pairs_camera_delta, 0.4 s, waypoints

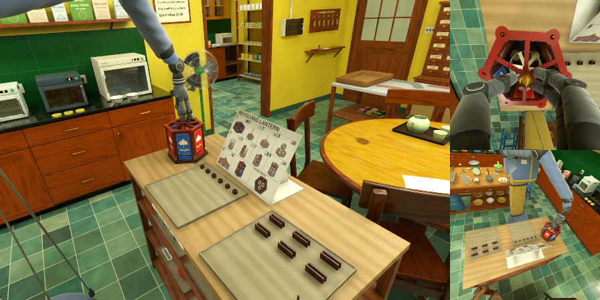R -216 -167 1372, 6 89 45, 49 37 -79, 31, tips 0 -27 176, 15 26 178, -15 26 178. Base. Camera 679, -5 -89 -45

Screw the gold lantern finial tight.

position x=-2 y=+1 z=-1 rotation rx=-2.3 ry=-31.9 rz=-16.2 grip=-10 thumb thumb_x=+0 thumb_y=+5 thumb_z=+0 index index_x=+0 index_y=-4 index_z=+0 middle middle_x=+0 middle_y=-5 middle_z=+0 | base forward=+0 left=+0 turn_left=+0.0
